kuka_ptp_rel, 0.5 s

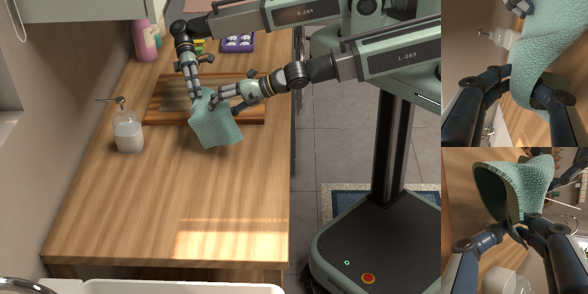R joints 47 79 151 62 -102 -104, 539 -391 125, 43 80 -41, 27 32 91, 3, tips 0 -13 146, 12 8 147, -12 7 147. L joints -39 78 29 28 -13 -18, 556 -271 152, 65 -65 -40, -42 13 -90, 4, tips 0 14 147, 12 -8 148, -12 -7 148. Torso joints 710. Camera 1302 800 1051, -45 -64 -62, -77 63 -9

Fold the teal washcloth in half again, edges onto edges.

R: PTP_REL {A1 -1.61, A2 -0.24, A3 -2.4, A4 0.42, A5 1.50, A6 0.54}
R: GRIP(0.0)
L: PTP_REL {A1 1.22, A2 3.32, A3 -4.4, A4 -4.61, A5 -3.47, A6 -1.96}
L: GRIP(0.0)
